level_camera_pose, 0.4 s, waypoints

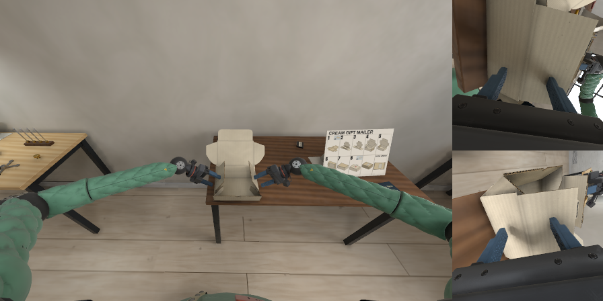R 184 674 503, -82 58 0, -58 -82 0, 75. L -65 673 505, 82 58 -1, 58 -82 0, 70. Base. Head 0 41. Camera 778, 0 67 75, 100 0 0
R546668376418558500442418500075 L484668376582558499558418500070 B500500500 E500500

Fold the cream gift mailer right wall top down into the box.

R546670376419559500441419500062 L484670376581559499559419500061
